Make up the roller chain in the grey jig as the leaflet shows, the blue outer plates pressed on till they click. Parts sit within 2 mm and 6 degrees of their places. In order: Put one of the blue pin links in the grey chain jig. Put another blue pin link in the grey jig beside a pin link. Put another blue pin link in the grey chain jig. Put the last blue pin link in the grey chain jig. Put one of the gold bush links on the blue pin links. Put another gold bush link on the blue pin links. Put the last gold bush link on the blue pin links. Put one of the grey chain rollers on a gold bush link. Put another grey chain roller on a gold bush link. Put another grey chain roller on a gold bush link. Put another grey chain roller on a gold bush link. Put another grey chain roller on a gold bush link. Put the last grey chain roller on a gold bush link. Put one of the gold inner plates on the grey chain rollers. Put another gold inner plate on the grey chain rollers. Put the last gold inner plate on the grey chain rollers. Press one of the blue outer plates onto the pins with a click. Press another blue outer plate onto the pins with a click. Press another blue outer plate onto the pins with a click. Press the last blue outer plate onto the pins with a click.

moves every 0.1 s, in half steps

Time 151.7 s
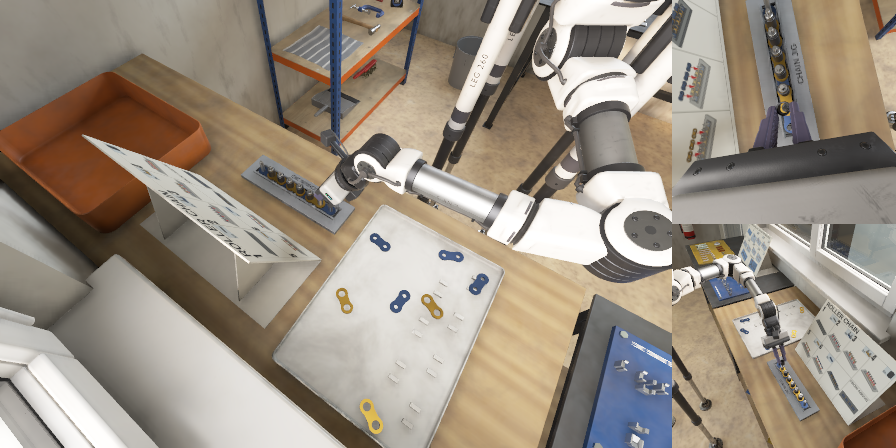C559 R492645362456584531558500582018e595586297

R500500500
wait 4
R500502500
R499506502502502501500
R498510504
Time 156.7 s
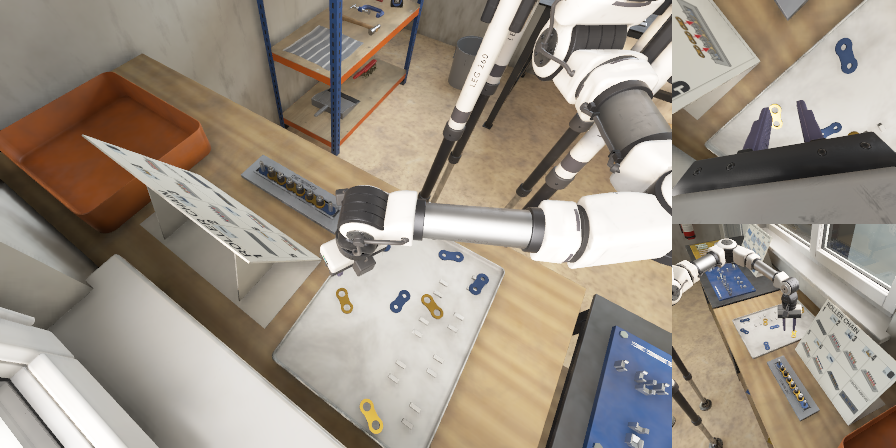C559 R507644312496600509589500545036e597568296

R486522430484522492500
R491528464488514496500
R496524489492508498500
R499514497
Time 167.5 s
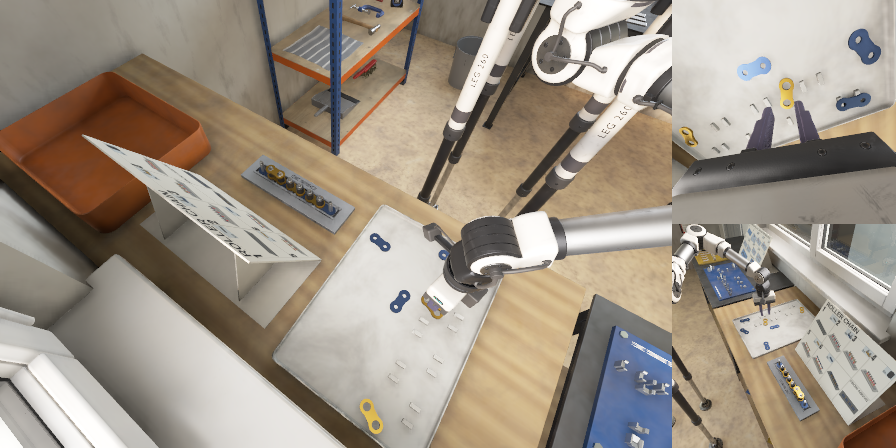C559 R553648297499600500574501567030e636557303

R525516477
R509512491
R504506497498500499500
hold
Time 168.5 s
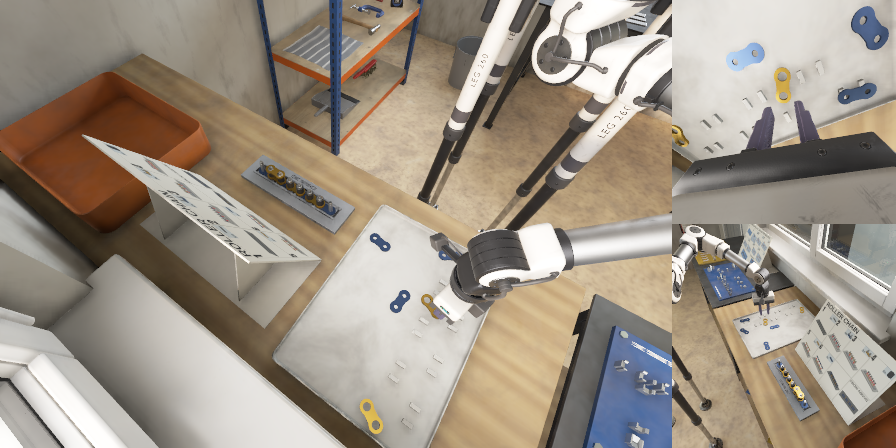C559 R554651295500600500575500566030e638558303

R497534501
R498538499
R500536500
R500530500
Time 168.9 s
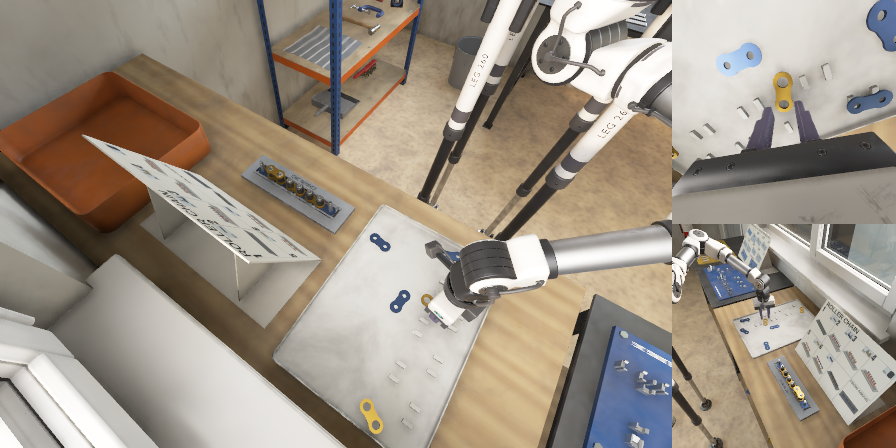C559 R554658295500600500575500566030e637562302

R500520500
R500514500
R500508500
R500506500
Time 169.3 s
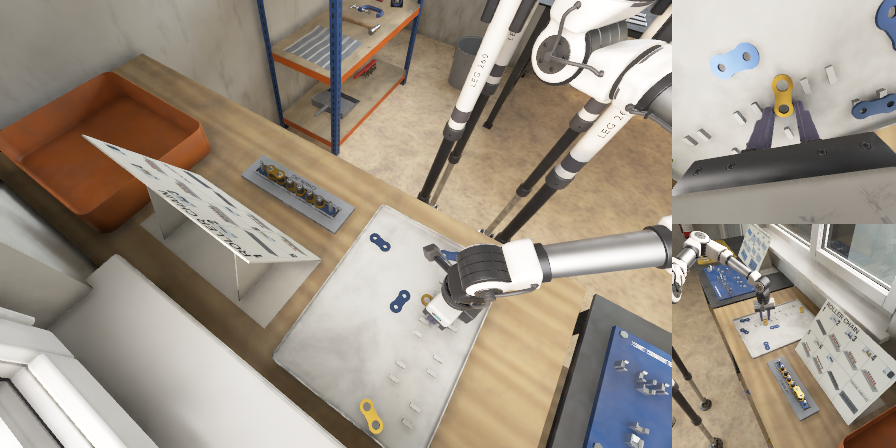C559 R554661295500600500575500566030e636564302

hold
hold
hold
R500500500500500500470
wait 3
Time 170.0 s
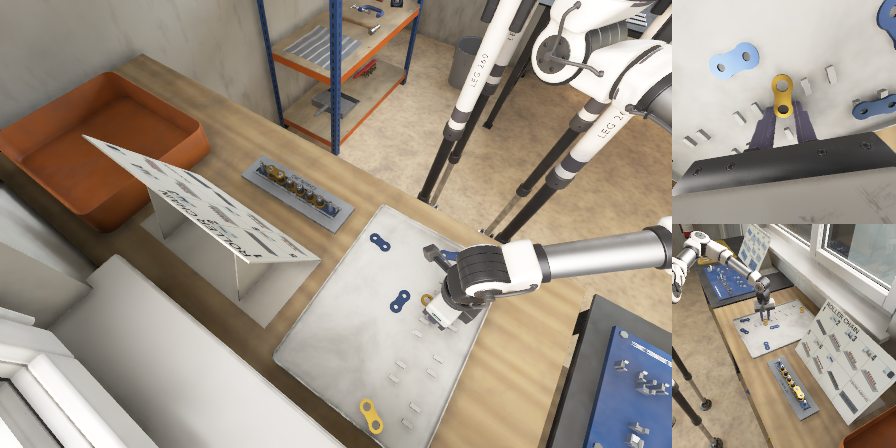C559 R554661295500600500575500566025e636565302

hold
hold
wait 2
R498478504
R494454508
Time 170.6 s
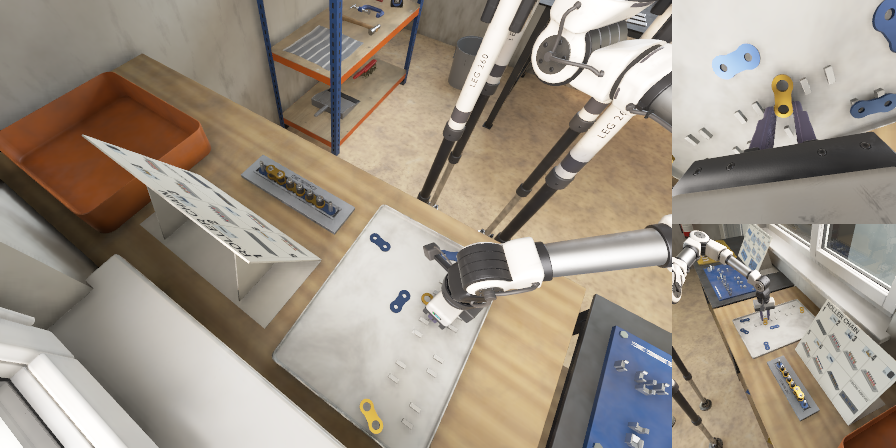C559 R554659296500600500575500566025e636564302

R477430522501498498500
R459422540501496498500
R438436560501492498500
R426460575504488497500
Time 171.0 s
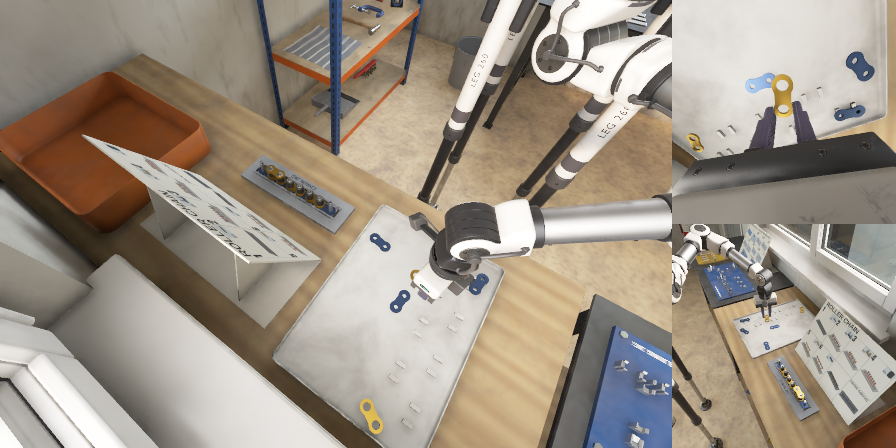C559 R545645305501600501572499569025e631556301

R419482580505488496500
R415494583505488496500
R417500584502486496500
R418500586504486497500
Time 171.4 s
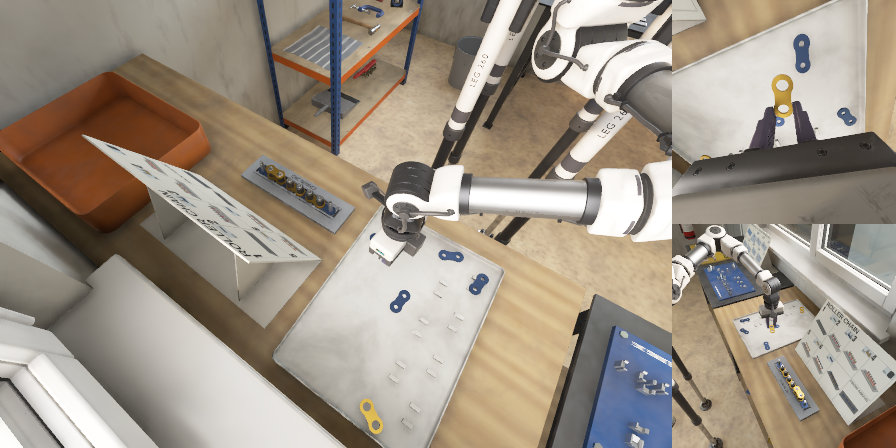C559 R528643322504600503565495576025e610556297

R417498584504486497500
R417498584504486497500
R417500584504486497500
R417500584504488497500
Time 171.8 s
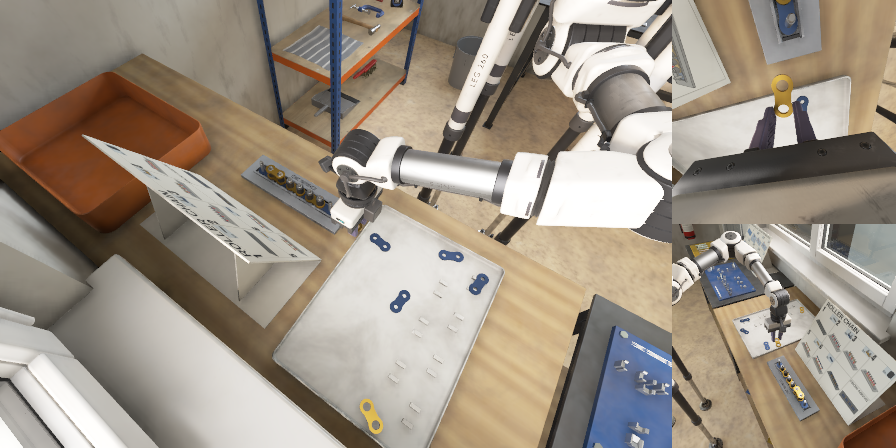C559 R511643339507600506557491582025e588558299

R417500584504488497500
R416500585504486497500
R417500584504486497500
R419500584503486499500
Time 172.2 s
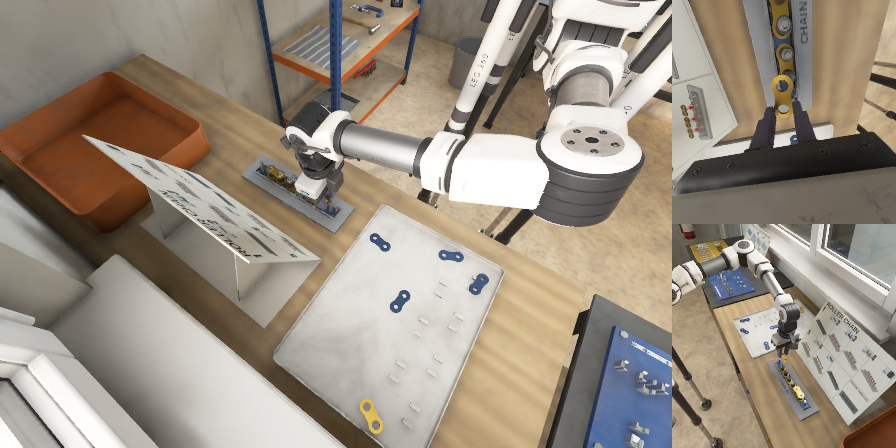C559 R494643357509599509549488587025e566561306

R421506581503488499500
R425512576504488500500
R445520555504490500500
R468520531503494499500
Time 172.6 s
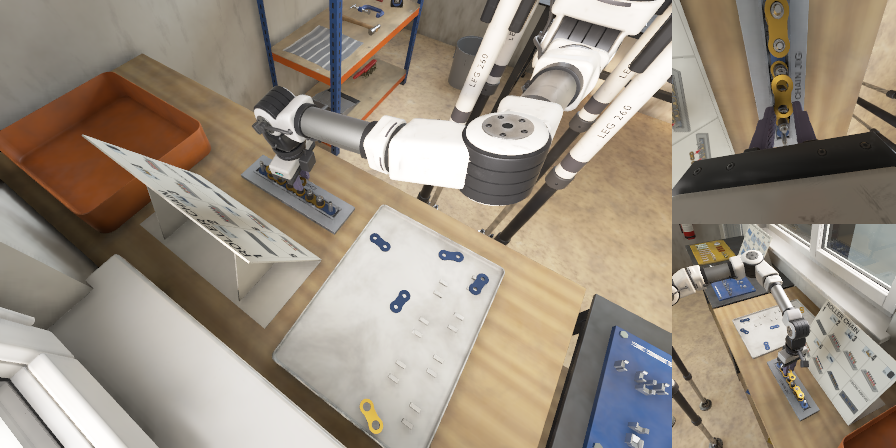C559 R480646371509599512541486590025e549566315

R487514512
R495508504
hold
hold
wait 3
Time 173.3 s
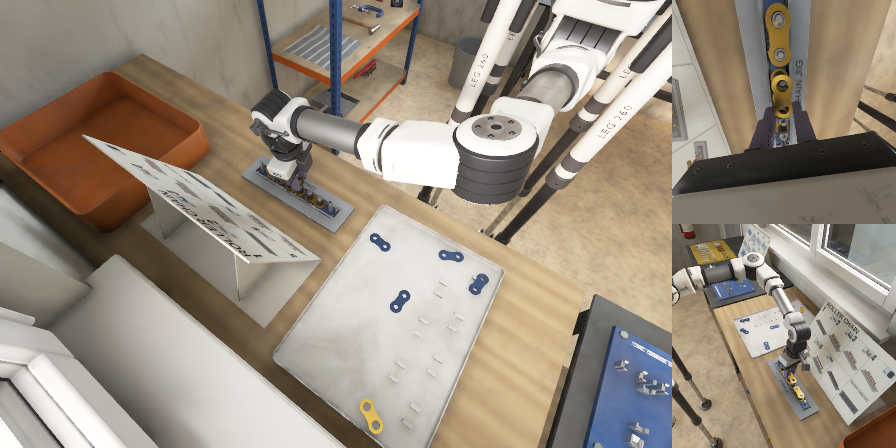C559 R479648371509599512541485590025e547567317

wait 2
R499502502
R499504502
R500508500
R499510497
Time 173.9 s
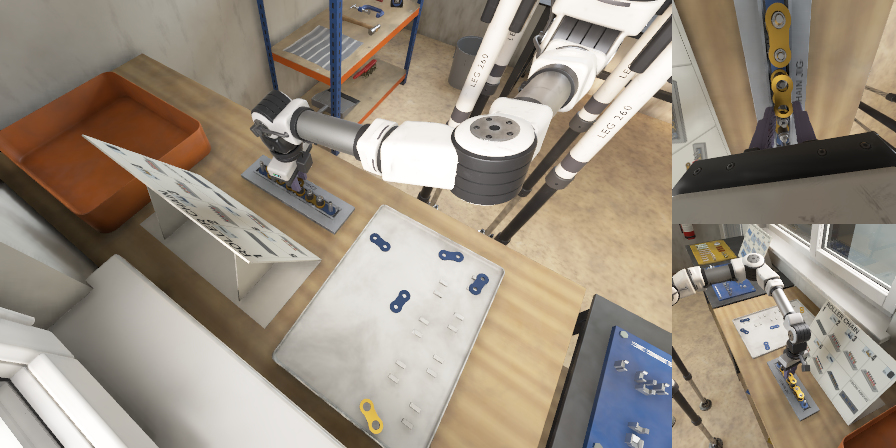C559 R479649372509599512541485590025e547568317

R499510497
R498508499
R500508500
R501506503
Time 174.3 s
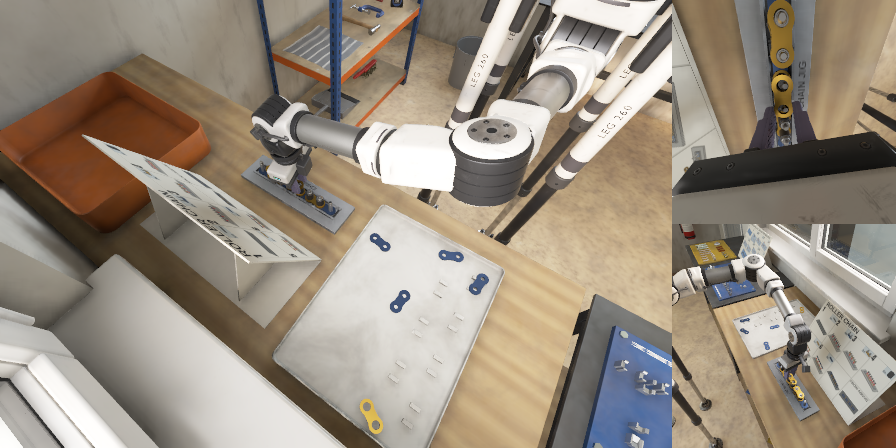C559 R479651371509599512541485590025e547569317

R503502504
R504502505
R503502504494498504500
R500504500486498511500
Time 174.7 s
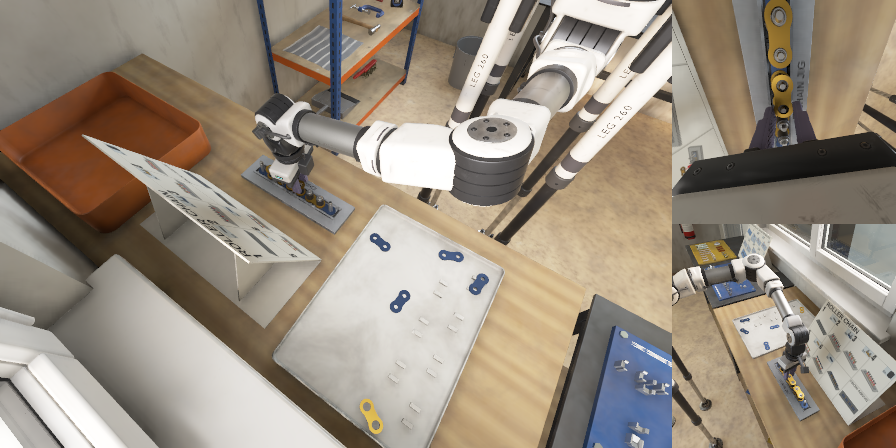C559 R479651372507599509540489591025e547568317

R498502499482500513500
R498502499486500511500
R498504499493500505500
R498502499
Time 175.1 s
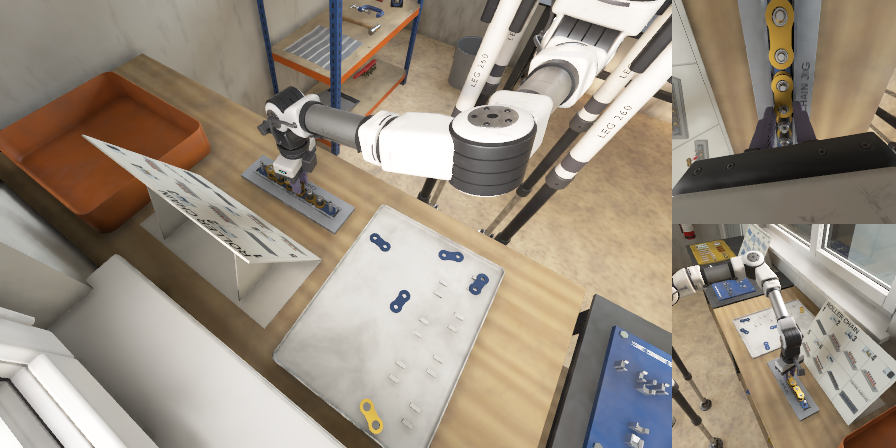C559 R479652372501600501541499591025e546565318

hold
hold
R500500500500500500515
R500500500500500500509
hold
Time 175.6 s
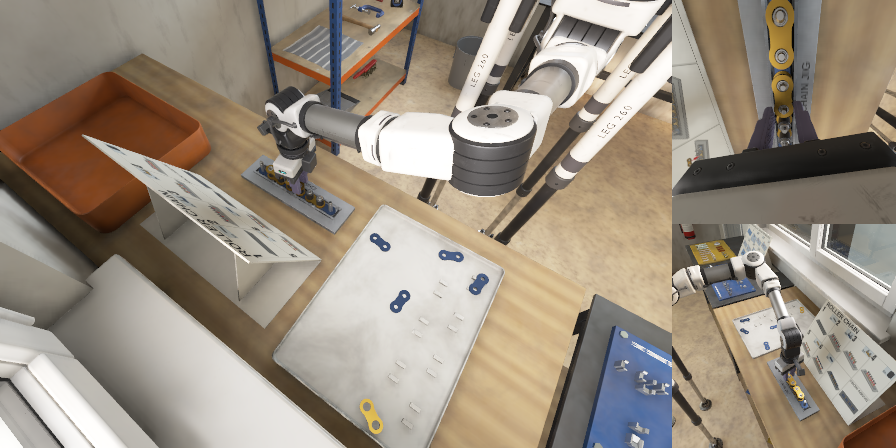C559 R479652372501600501541499591034e546565318

hold
hold
hold
R502490496
R507472490
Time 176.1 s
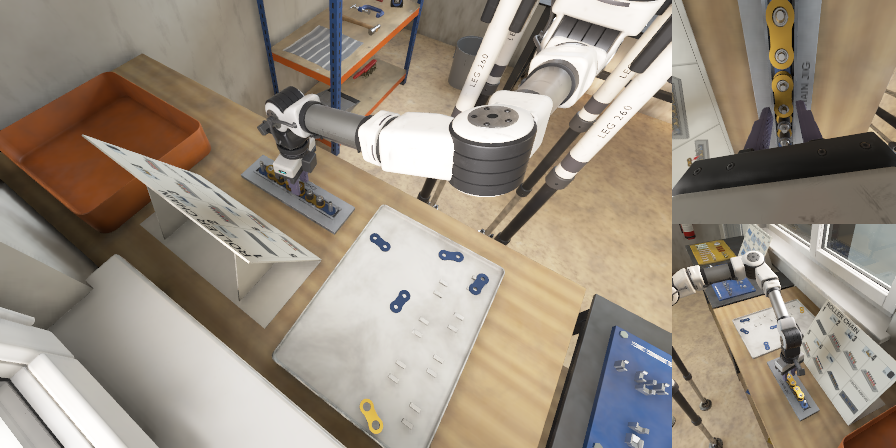C559 R479652371501600501541499591034e546565318

R519466472498508499496e529484479
R539478446497524496500
R551492425497534496500
R556498416497538496500
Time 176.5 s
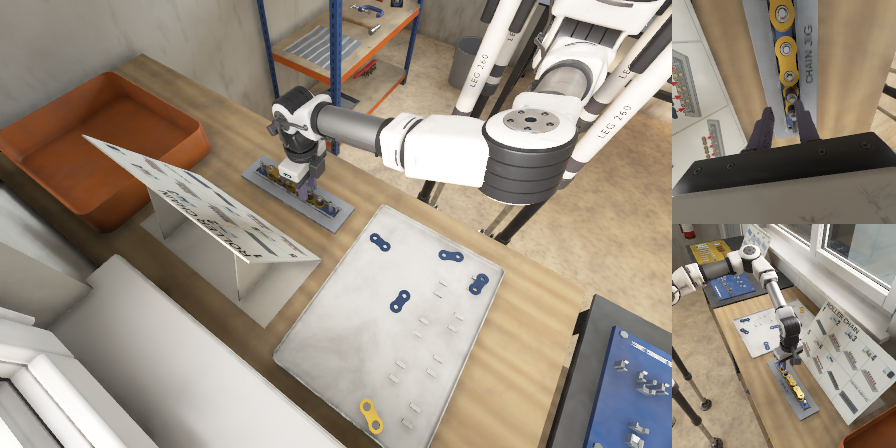C559 R486647362503600499553499584030e555561312

R556500416496540495500
R556500416496540495500
R555500418496540495500
R554500415496538495500
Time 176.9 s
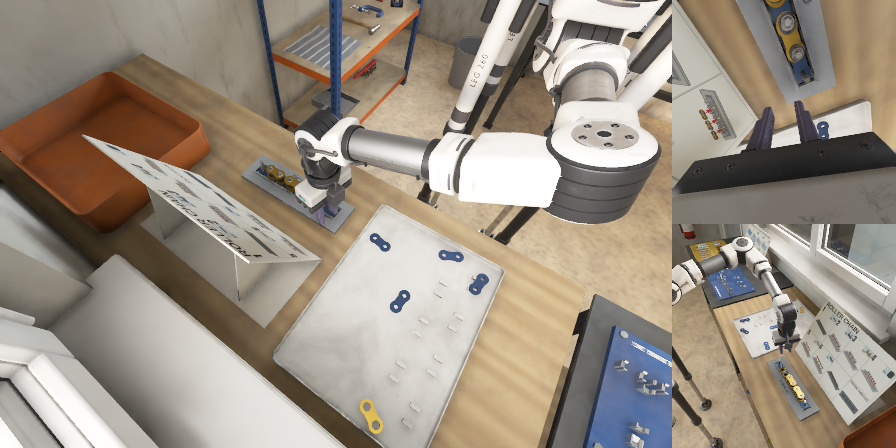C559 R498647344504600496575500566030e569559304

R552500414496538495500
R549500413496540495500
R544500410495540497500
R538500407495538497500
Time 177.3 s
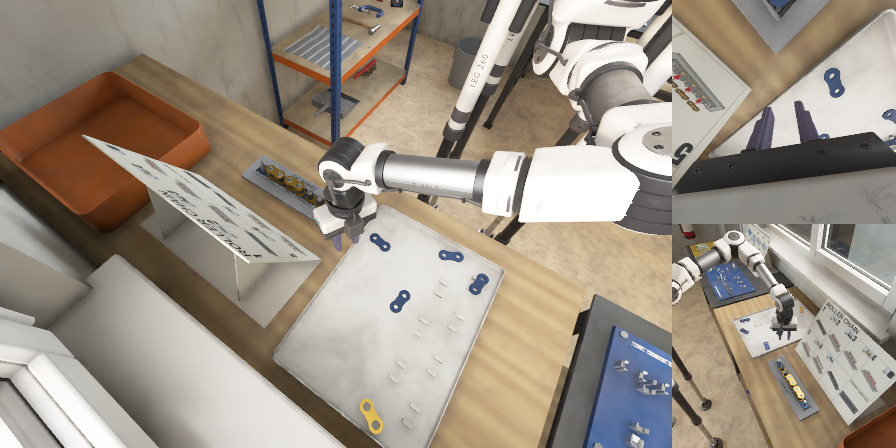C559 R508647326504600491591500542030e583556300

R532500406495538497500
R528500404494540499500
R522500404494540499500
R519500402494540499500
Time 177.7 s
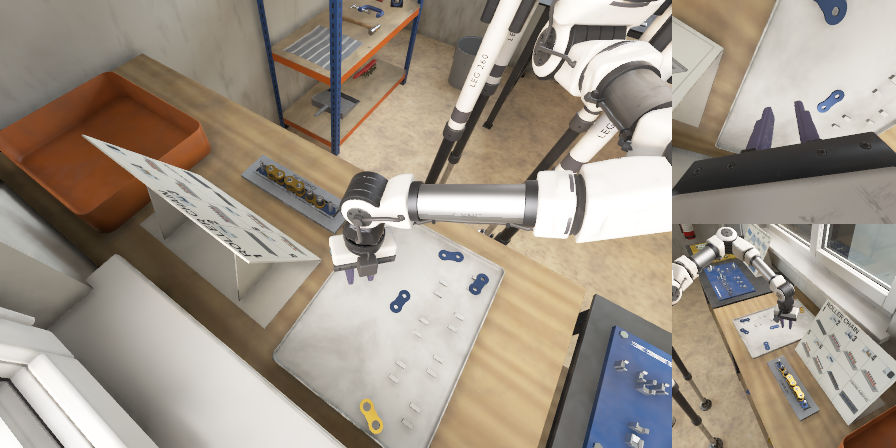C559 R513647307502599487599500515030e595555298

R512498401494538499500
R506498400494538499500
R502500403494540499500
R501500402495540502500
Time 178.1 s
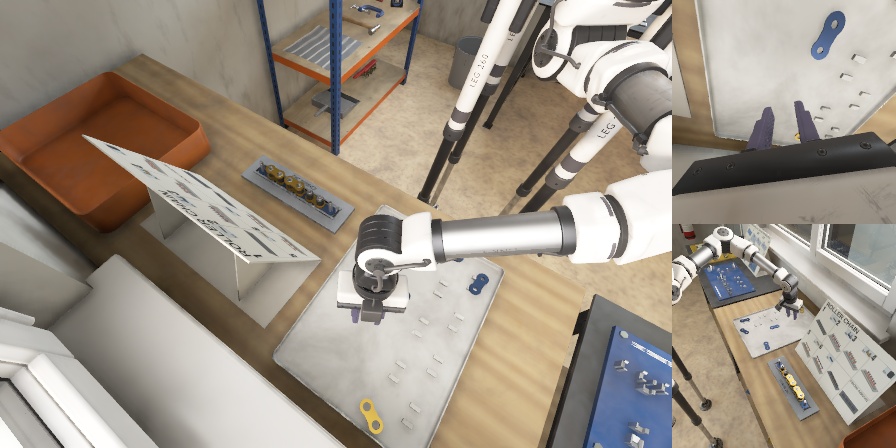C559 R515646286498599483599499487030e600556297

R501500402495540502500
R499498401495540502500
R498500402495540502500
R498502402494538504500
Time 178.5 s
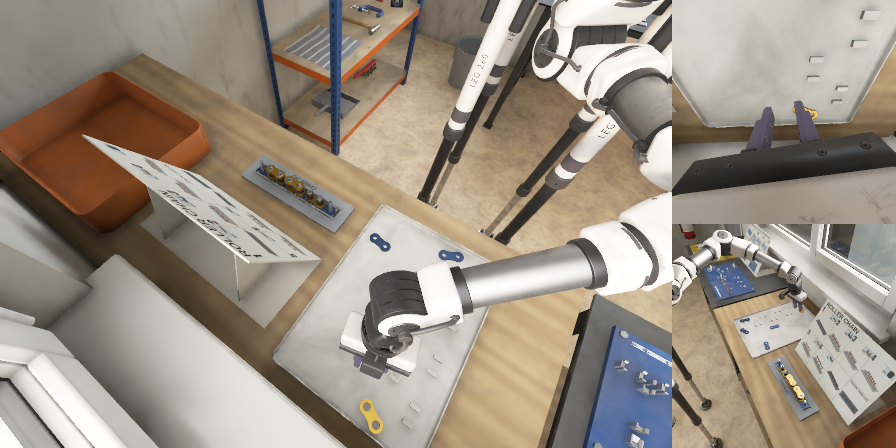C559 R515647266492598482591500460030e603560297

R498506420494532504500
R499514448495524502500
R499514475497514501500
R500510491
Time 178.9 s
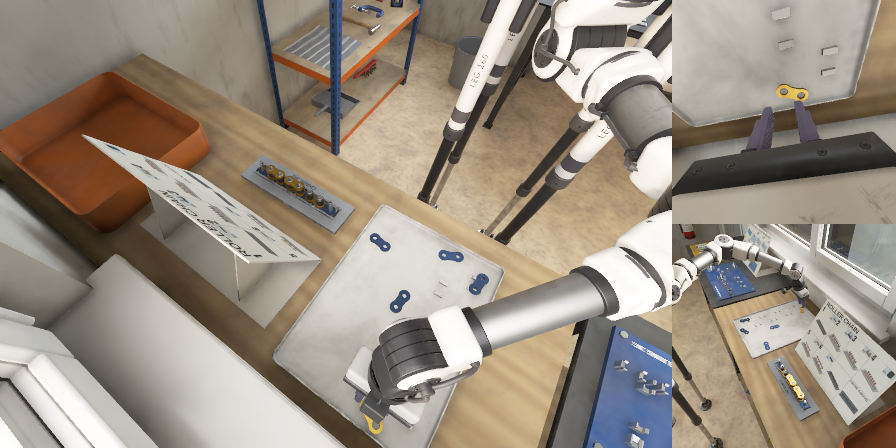C559 R514649254487597481583500444030e603565296

R499504497
hold
hold
hold
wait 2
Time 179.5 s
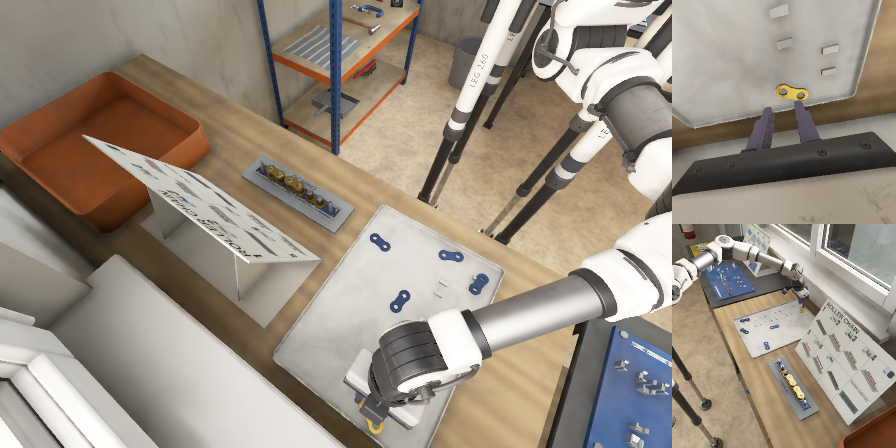C559 R514649253487597481583500444030e602566296

R497518496500502500470
R497536492
R496544491500500500500
R496538494
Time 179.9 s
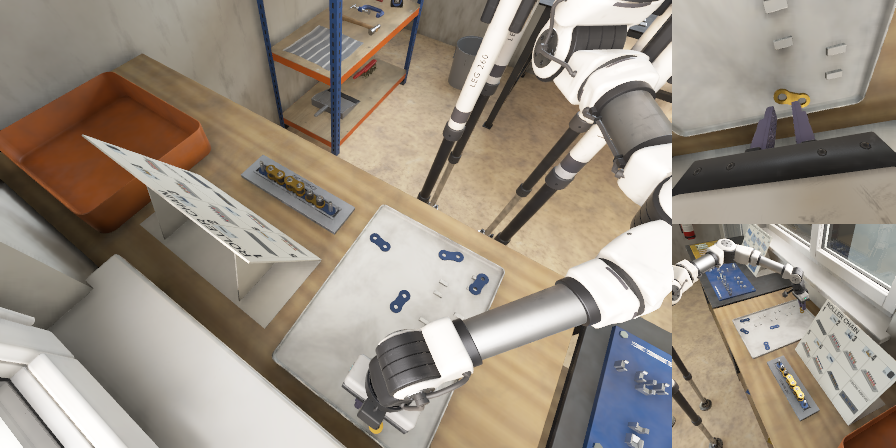C559 R514656252486597481582500443015e601569296

R496528495
R497520496
hold
hold
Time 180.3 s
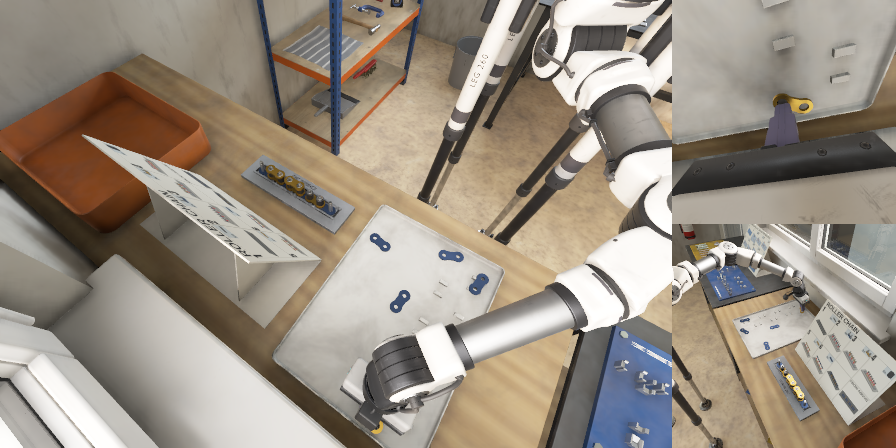C559 R513659251486597481582500443000e599572296

hold
R500500500
R500504500
R500506500
hold
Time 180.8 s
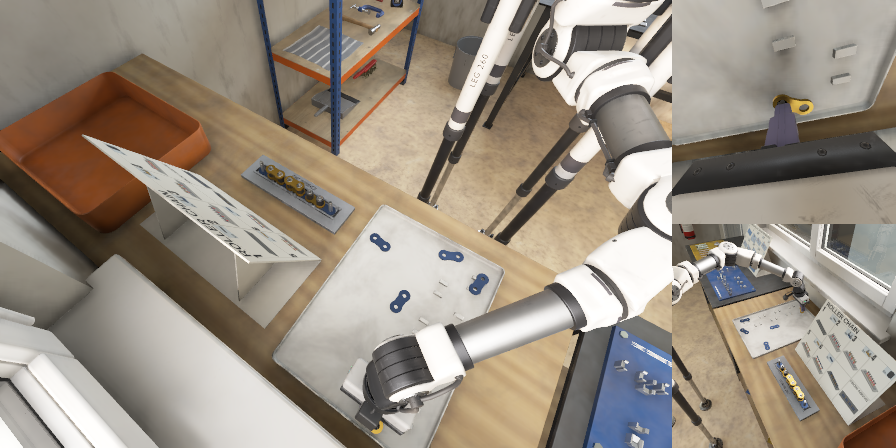C559 R513660251486597481582500443000e599572296

R500502500
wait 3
R500502509
R499504520
R498504526
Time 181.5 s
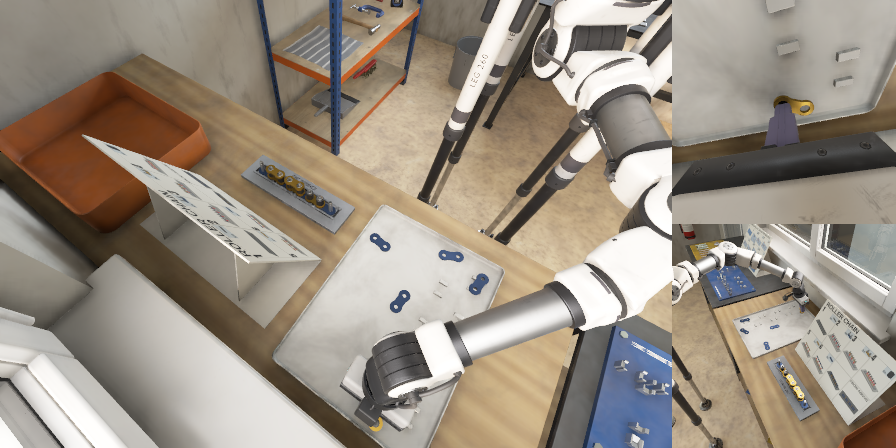C559 R513660253486597481582500443000e600572296

R498506526
R500506527
R500504527
R500504527
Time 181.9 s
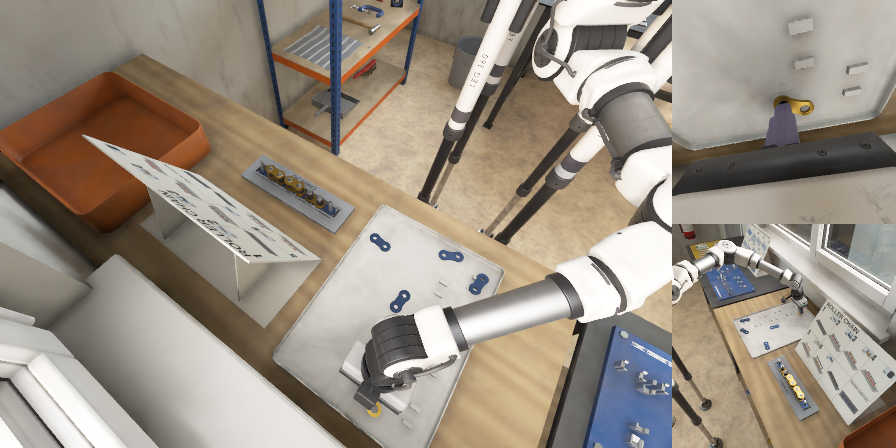C559 R513660258486597480582500443000e601571296

R498504526
R499504529
R499504529
R498504526
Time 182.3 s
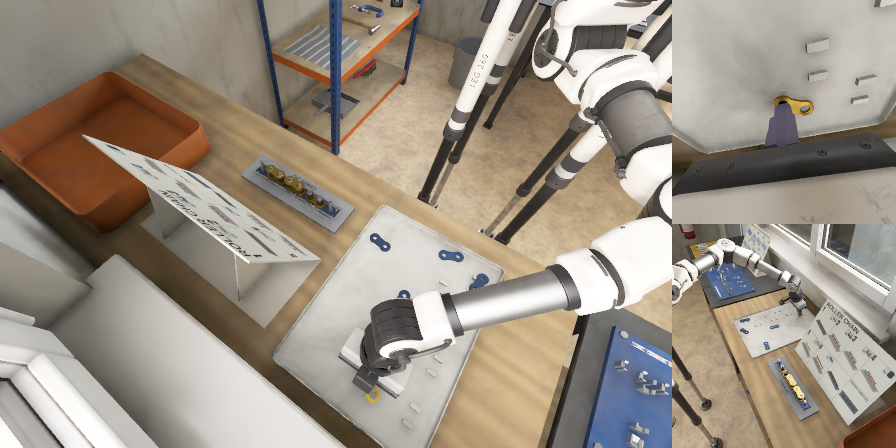C559 R513660264486597480582500443000e602569296

R498504521
R500504513
hold
hold
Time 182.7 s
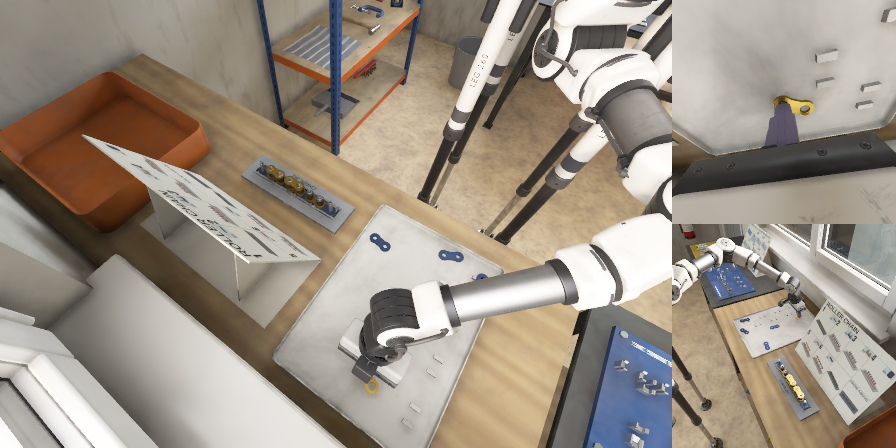C559 R512660267486597480582500443000e602569296

hold
R500498500
R500494500500498500500
R502490501504486497500
R504488502506472496500
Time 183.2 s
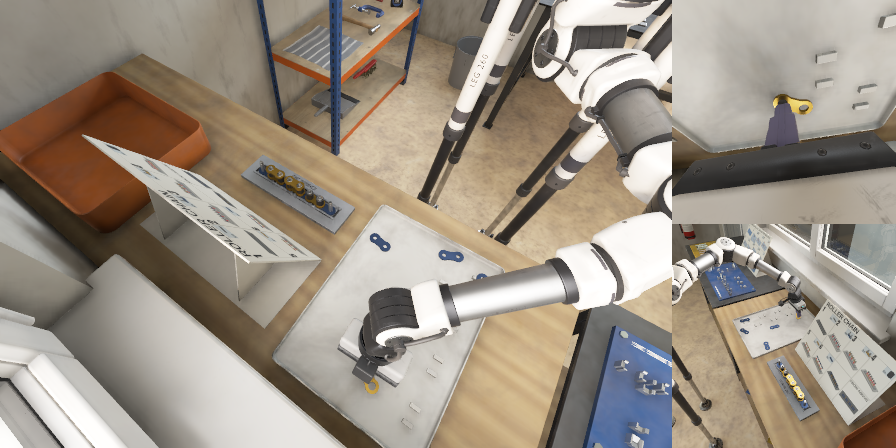C559 R513659267489598481586500449000e602568296

R503488504507464495500
R501488503509462496500
R501488503511462496500
R503488504510464498500
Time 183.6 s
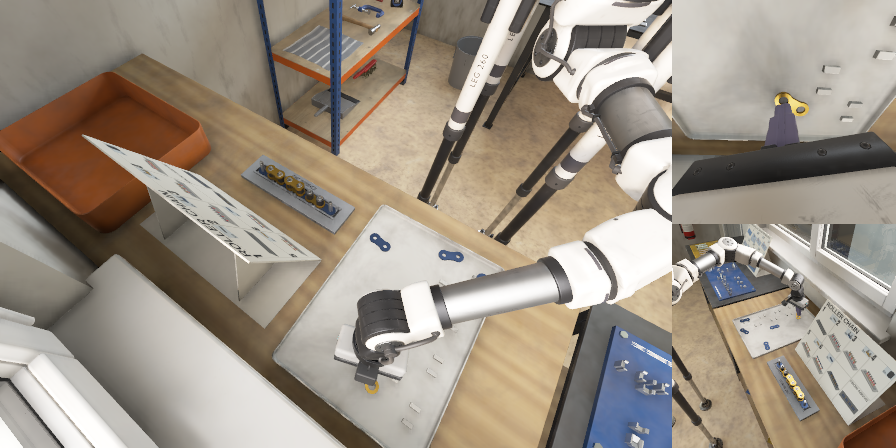C559 R513656268496599486596500474000e598567296

R503488504510464498500
R503488504510464498500
R501488503510464498500
R500488504509464500500
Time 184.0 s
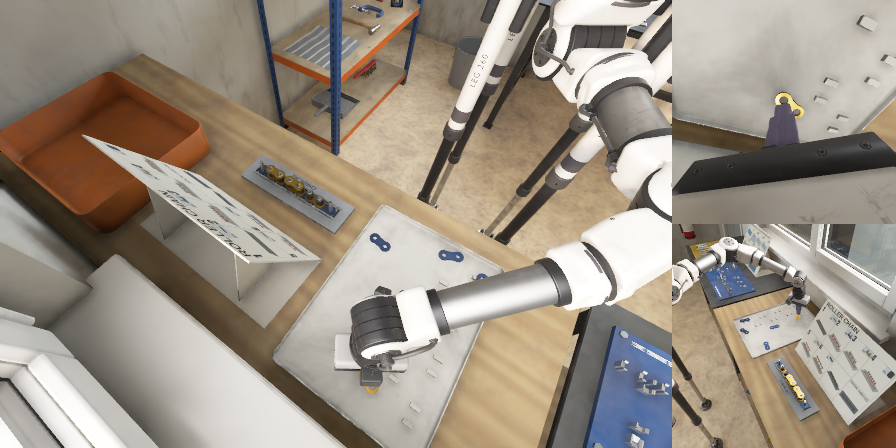C559 R514654268500600492600500499000e596567296

R500488504509464500500
R501488503511464501536
R501488503510466503500
R501490503508472502500
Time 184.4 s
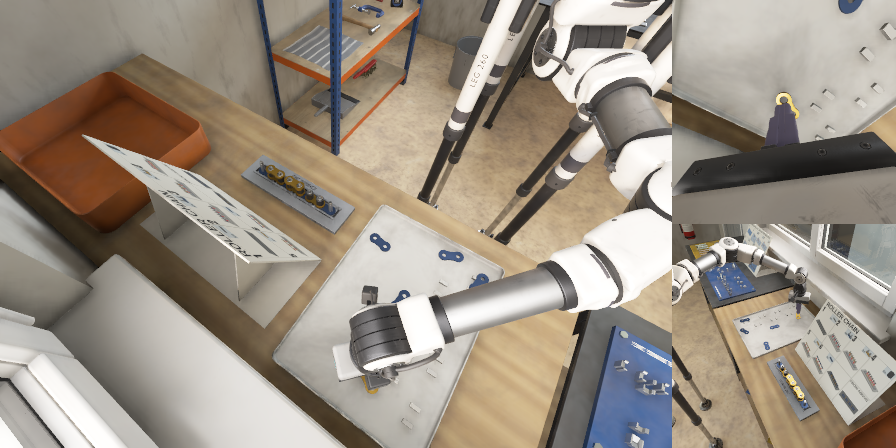C559 R514651269500600499597500524000e596567296

R499494502504482500500
R499498502502492501500
hold
R500500500500500500500
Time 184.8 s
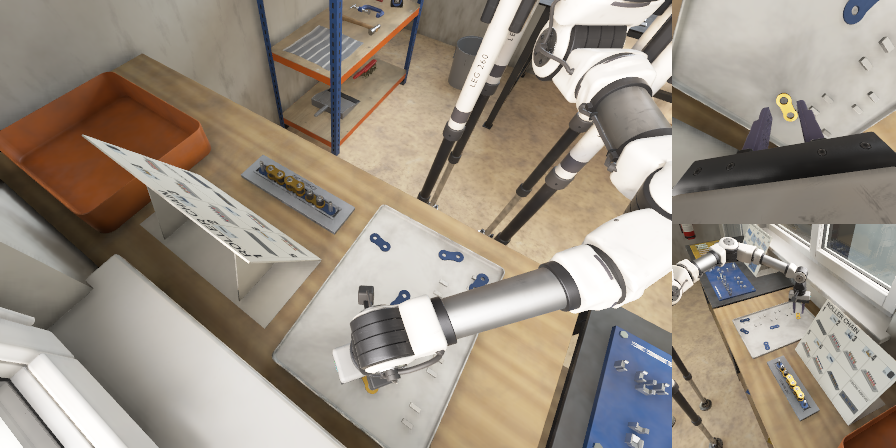C559 R514651269500600500595500530036e596567296

hold
hold
hold
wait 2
R501500498500490500500
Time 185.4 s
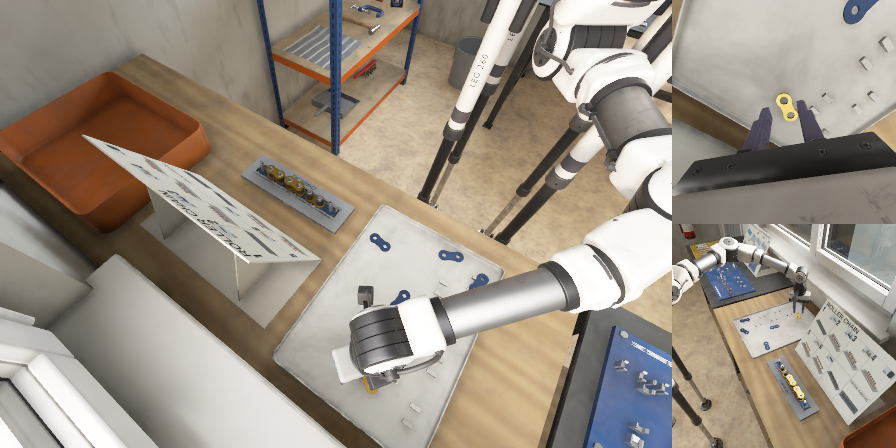C559 R514651269500600500595500530036e596567296

R499500497500478500500
R499500497500476500500
R498502499500480500500
R500512500500488500500
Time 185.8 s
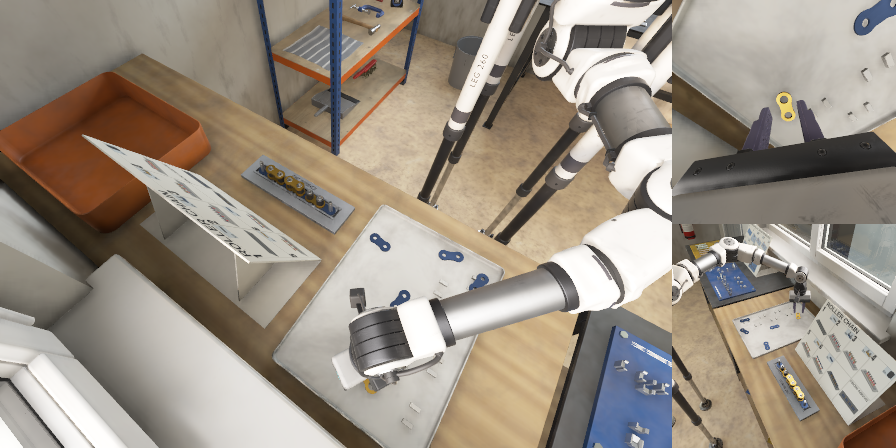C559 R513651269500600500589500545036e595566296

R500524500500494500500
R500536500
R500540500
R500536500
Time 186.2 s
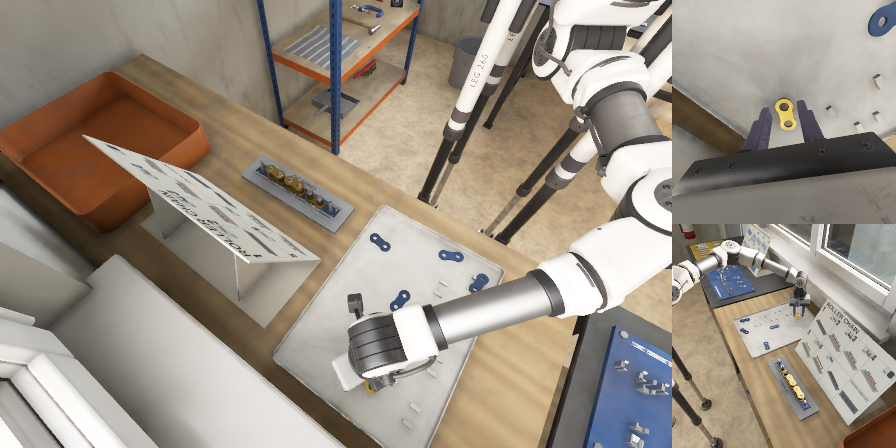C559 R513658269501600500589499546036e594570296

R500528500
R500518500
R501508498
hold
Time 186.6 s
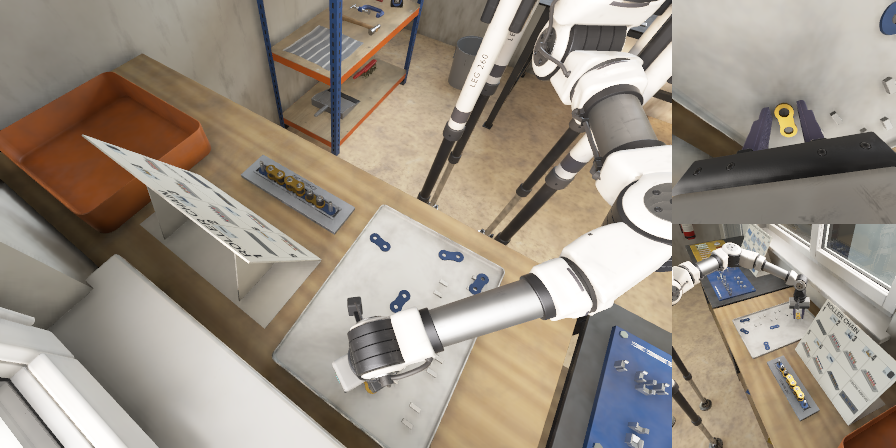C559 R513662269500600500589500546036e594572296

R500500500
R500500500500500500464
hold
R500500500
hold
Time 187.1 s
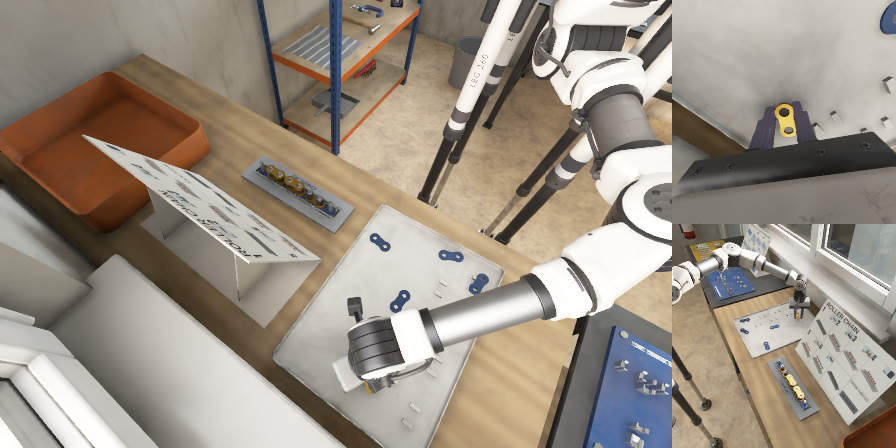C559 R513662269500600500589500546025e594572296

hold
hold
R500478500
R500452504
R500426518
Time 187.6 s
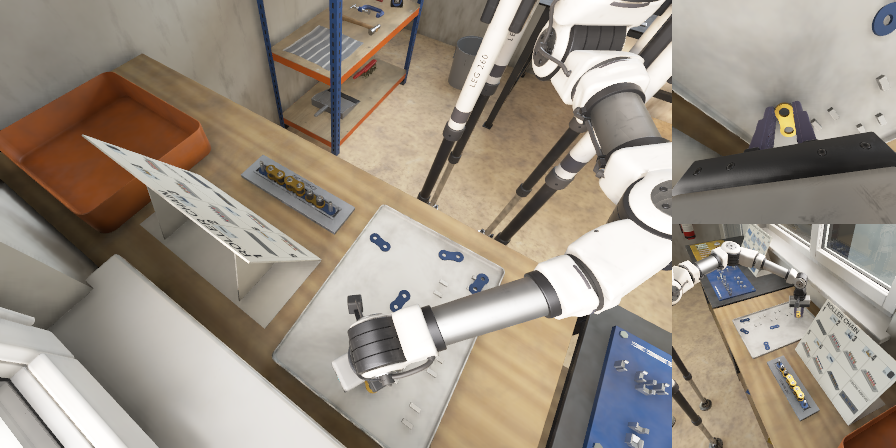C559 R513657269500600500589500546025e594570296

R502422539503496499500
R504446572501492498500
R506480602502488496500
R506500620505486496500
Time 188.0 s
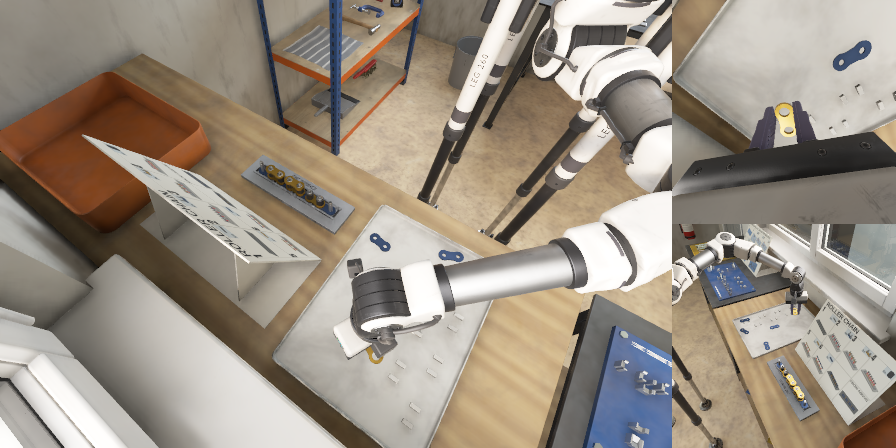C559 R514646283501600500586499551025e599561297

R504502621505484496500
R499500621504484497500
R493500620504484497500
R484502620505484496500
